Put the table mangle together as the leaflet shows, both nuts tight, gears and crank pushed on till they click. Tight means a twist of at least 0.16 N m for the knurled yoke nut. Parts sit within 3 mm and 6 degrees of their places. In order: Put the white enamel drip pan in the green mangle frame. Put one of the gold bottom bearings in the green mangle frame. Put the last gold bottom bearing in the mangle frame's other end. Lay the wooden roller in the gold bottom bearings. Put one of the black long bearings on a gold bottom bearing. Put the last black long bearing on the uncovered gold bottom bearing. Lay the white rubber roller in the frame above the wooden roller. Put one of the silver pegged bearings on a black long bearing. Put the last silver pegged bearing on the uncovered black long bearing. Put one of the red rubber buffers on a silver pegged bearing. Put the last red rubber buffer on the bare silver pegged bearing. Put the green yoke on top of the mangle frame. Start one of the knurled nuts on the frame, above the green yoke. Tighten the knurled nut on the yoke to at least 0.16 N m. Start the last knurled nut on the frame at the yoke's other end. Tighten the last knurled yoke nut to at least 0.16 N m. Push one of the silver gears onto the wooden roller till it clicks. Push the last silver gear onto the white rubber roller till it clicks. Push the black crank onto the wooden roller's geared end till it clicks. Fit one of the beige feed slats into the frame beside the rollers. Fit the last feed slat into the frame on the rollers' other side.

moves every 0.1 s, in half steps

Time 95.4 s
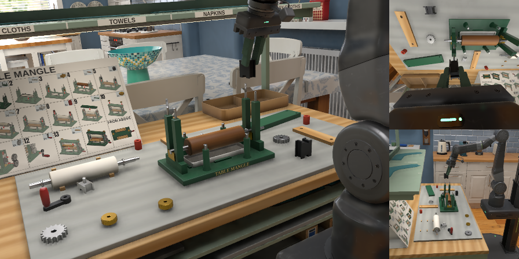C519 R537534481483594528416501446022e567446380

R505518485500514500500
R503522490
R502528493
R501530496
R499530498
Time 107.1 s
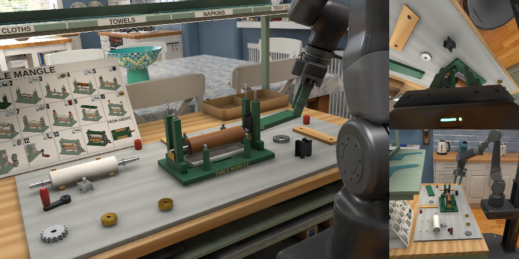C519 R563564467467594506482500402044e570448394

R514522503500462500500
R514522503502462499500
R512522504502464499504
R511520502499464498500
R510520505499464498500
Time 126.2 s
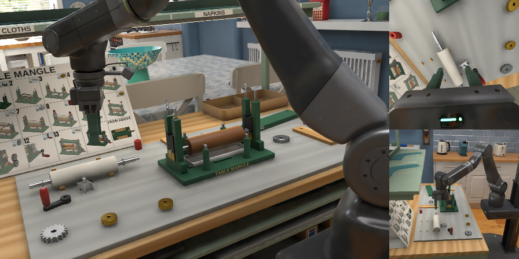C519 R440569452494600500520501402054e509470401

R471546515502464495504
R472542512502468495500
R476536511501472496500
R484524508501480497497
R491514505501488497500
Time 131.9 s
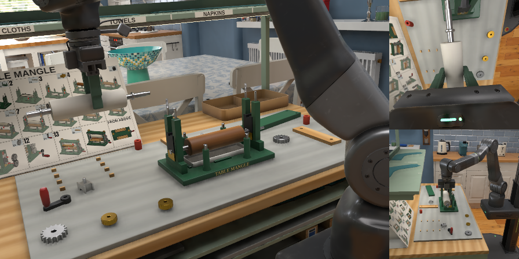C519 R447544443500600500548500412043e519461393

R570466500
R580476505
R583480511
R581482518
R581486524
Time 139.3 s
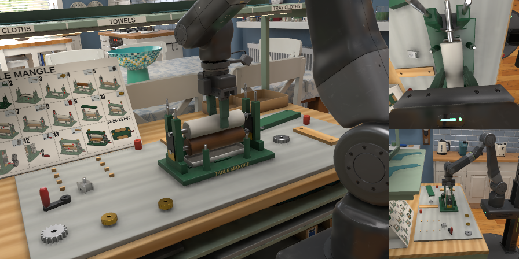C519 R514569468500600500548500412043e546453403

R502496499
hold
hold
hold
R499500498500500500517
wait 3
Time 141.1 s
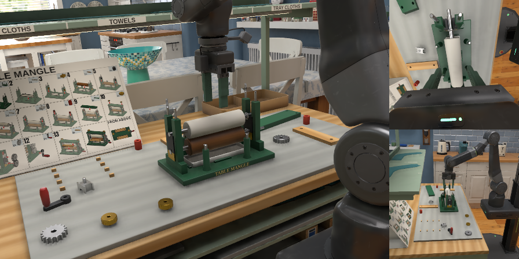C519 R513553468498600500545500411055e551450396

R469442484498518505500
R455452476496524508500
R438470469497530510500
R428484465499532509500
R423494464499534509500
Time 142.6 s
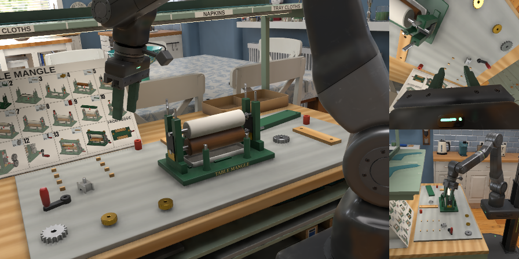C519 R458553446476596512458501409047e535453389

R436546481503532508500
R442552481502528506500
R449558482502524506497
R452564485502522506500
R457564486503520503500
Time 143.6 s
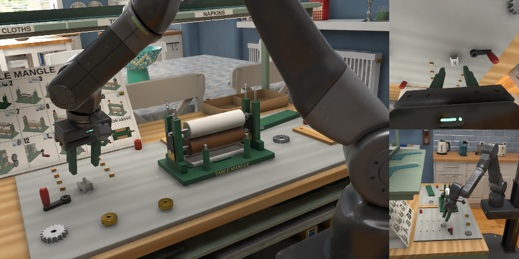C519 R434581439478594525428501431044e509467390

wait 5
R503498501
hold
hold
hold
R504502499
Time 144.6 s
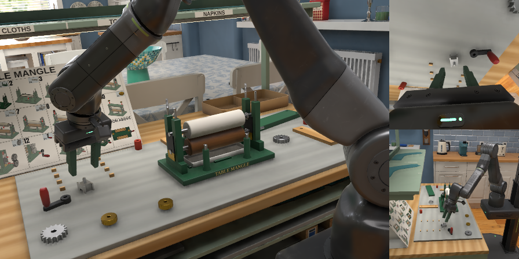C519 R434581439477594525428501431044e509467390

R504506499500500500503
R503514497
R501522497500500500496
R501526497
R504528499500500500494
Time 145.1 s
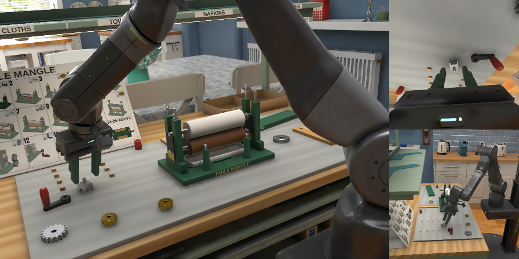C519 R434587439478594525428501431038e506469391

R504526499
R503524501
R503518501
R502510499
hold
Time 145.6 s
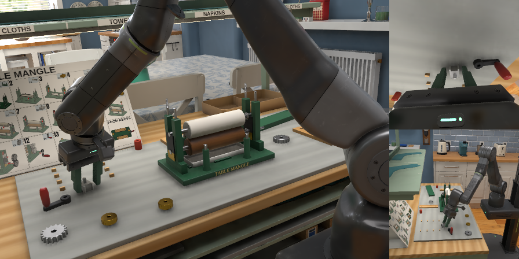C519 R434592439478594525428501431038e503472392

R502500499
hold
hold
R502498499501500502492
hold
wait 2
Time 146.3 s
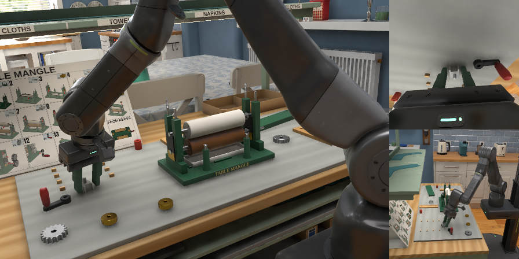C519 R434592439477594525428501431030e503472392

R502498499500500500492
hold
R502498499500500500492
hold
hold
hold
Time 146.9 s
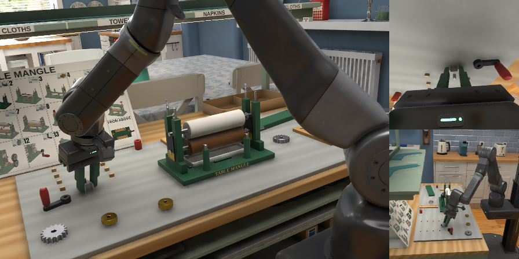C519 R434592439477594525428501431022e503472392

R504488499
R504474501
R505456502
R506442504500502500500
R517430505500504500500
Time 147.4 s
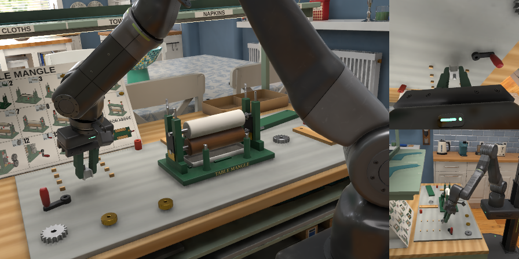C519 R435582440477594525427501431022e508468390

R530422506500504500500
R541420508500506500500
R548424510500508500500
R548426508500508500500
R548424508500506500500
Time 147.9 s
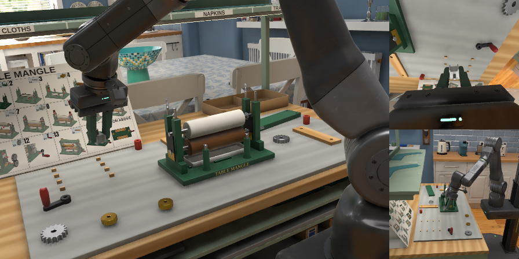C519 R446562442478594526423500436022e523458387

R552422509500506500500
R557424509500508500500
R559434511499510498500
R562448512499510498500
R564464513500510500500
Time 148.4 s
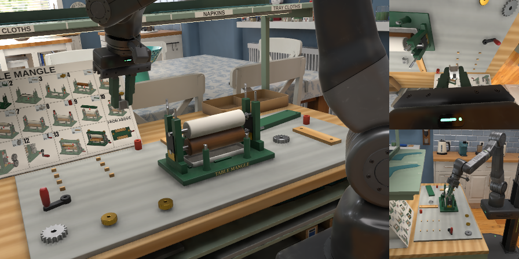C519 R461545445481594527419500442022e540451383

R566476512502510499500
R567484514502510499500
R565488515500510500500
R563492515500510500500
R559494515499510498500
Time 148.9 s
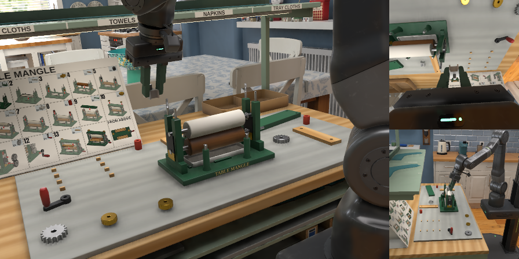C519 R478542449483594530414500450022e552447380

R550498514
R541502513500504500500
R531508508
R520512503
R511520502
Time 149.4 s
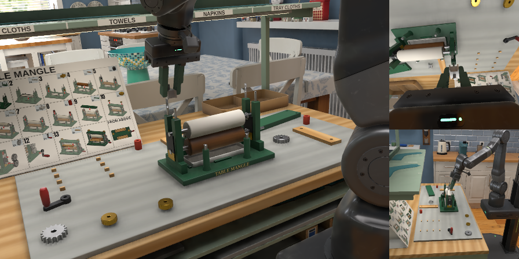C519 R487544451484594530412500452022e557447379

R505526502
R503530501
R502530499
R501526497
R499522496
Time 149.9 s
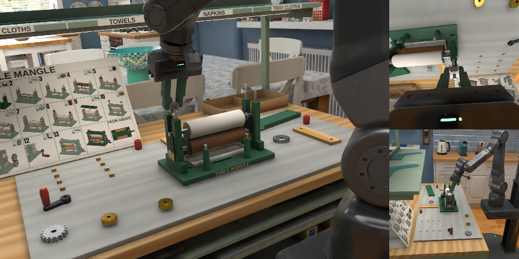C519 R487551451484594530412501452022e554447381

R501516497
R504508499
R504502501
hold
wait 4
R500500500
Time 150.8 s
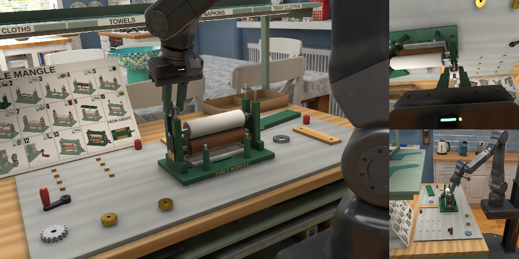C519 R487553451484594530412501452022e553447382

hold
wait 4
R502500499
R502502499
R502504499
R502506499
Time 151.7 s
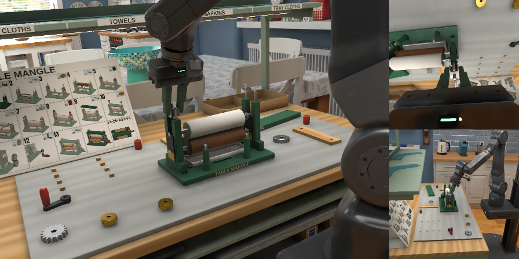C519 R487554451484594530412501452022e552448382

R502506499
R502508499
R502508499
R500506500
R500506500
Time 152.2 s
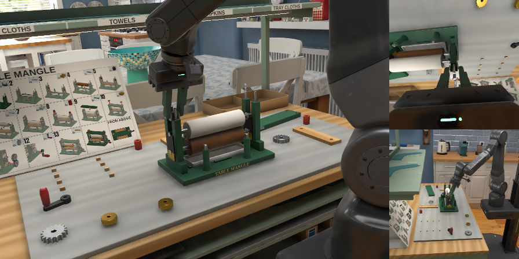C519 R487556451484594530412501452022e551448383

R502508499
R502510499
R502508499
R502508499
R503506501
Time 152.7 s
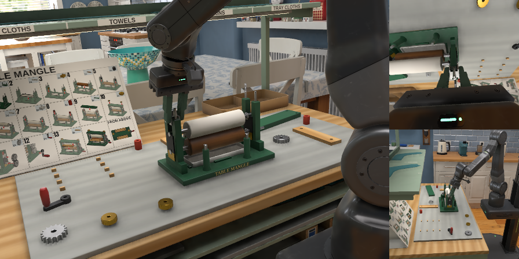C519 R487559451484594530412501452022e550448384

R503506501
R503508501
R503510501
R502510499
R502510499
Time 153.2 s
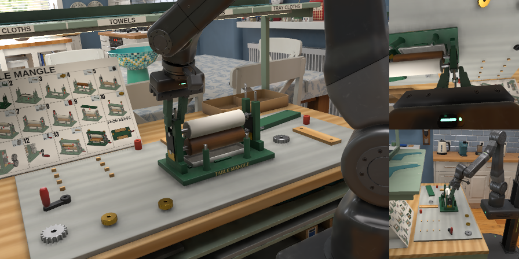C519 R487561451484594530412500452022e549449384

R502510499
R502510499
R502510499
R502508499
R502508499
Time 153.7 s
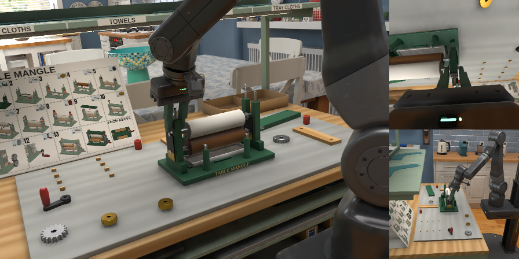C519 R487564451484594530412501452022e547449385

R501508502
R501508502
R502506499
R502506499
R502500499
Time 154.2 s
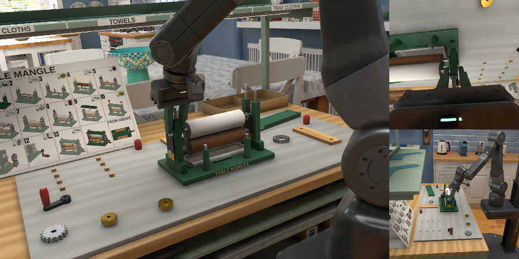C519 R487565451484594530412501452022e546449386

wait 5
R502500499500500500514
R502500499500500500510
hold
hold
hold
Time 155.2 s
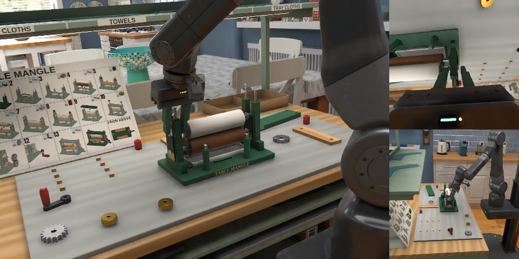C519 R487565451484594530412501452032e546449386

hold
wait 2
R502492499
R501484497
R501468497
R502454499
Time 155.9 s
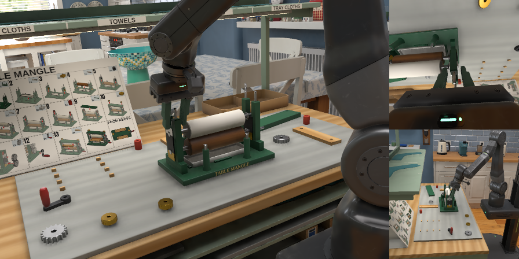C519 R487561451484594530412501452032e548449385

R504440499
R506436498500500500504
R507442508497502499500
R511452526497504499500
R515468548495506498500
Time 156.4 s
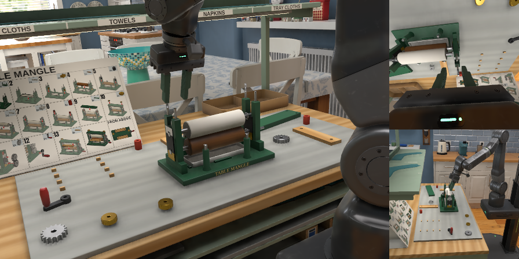C519 R489546454485595529411500454036e555447381

R519480563494508496503
R523496575492508496500
R527508580493510498500
R525522580495510498500
R522532577495510498503
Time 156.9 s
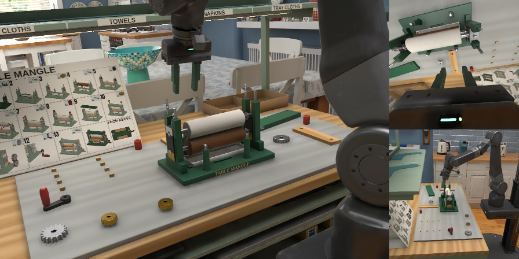C519 R495548475490597523408500461042e549450392

R521540575495510498500
R522544573497510497500
R523550568497510497500
R522554562497510499500
R520554555497510499500
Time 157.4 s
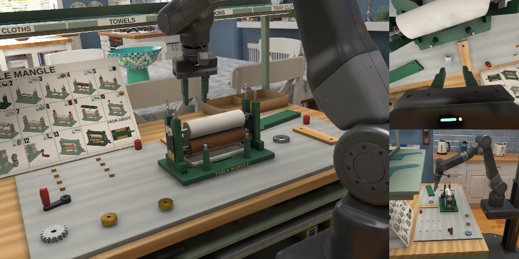C519 R501561494494598520405500470042e540457409

R516554545497508499505
R514558533500508500500
R512560521500506500500
R509554514500504500500
R507548512502504499496
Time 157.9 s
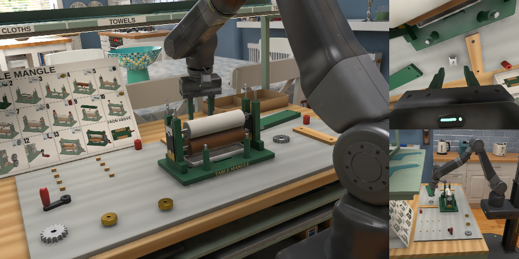C519 R504577501496598519403500476047e535464421

R505534507
R503520503
R502508499501500502507
hold
hold
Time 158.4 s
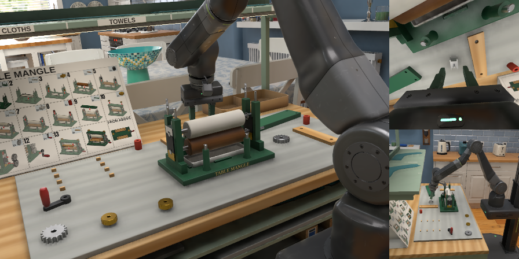C519 R504581502495598519403500476044e534467424

R502498499
hold
hold
hold
R502502499
R502506499500500500503
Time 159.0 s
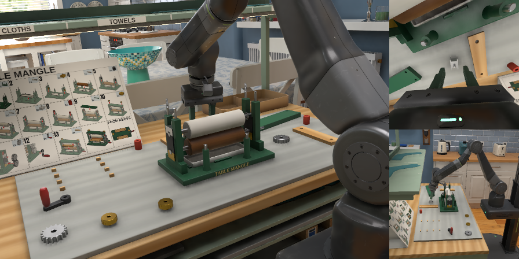C519 R504582502495598519403500476044e534467424

R502514499
R502522499500500500496
R501526497
R501526497
R501526497
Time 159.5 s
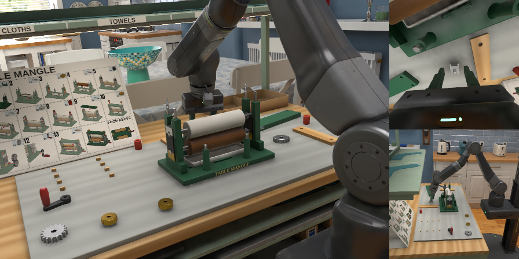C519 R504588502495598519403500476042e532469426

R502526499500500500492
R502520499
R502510499
R501502497
hold
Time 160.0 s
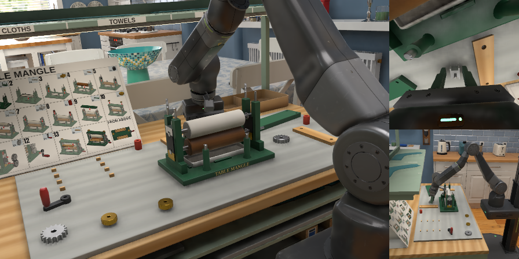C519 R504592502496598519403500476039e531471428

hold
R500500500500500500503
R500500500500500500492
hold
hold
R501498497500500500492
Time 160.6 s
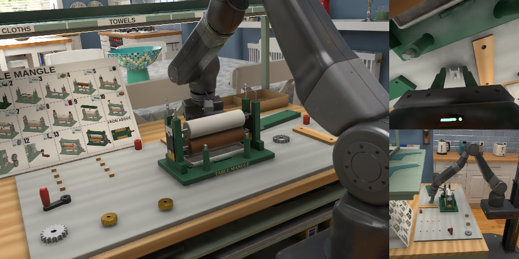C519 R504592502496598519403500476031e531471429

R501498497500500500492
hold
hold
R502498499500500500492
hold
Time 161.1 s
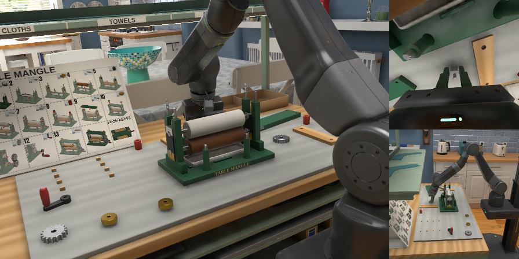C519 R504592502496598519403500476023e531471429

R502498499500500500492
hold
R499498498500500500492
hold
R502498499500500500492
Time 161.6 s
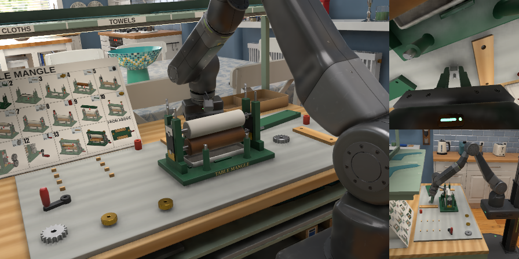C519 R504592502496598519403500476022e531471429

R502498499
hold
hold
hold
hold
R501488497
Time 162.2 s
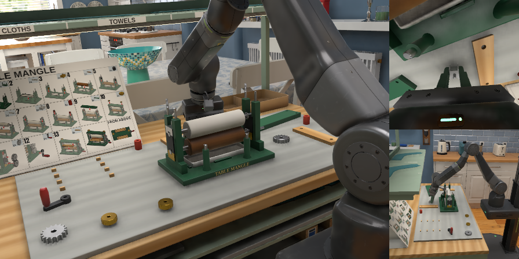C519 R504592502496598519403500476022e531471429

R501476496
R501456496
R503440497500498500500
R508426493
R515416488500496500500
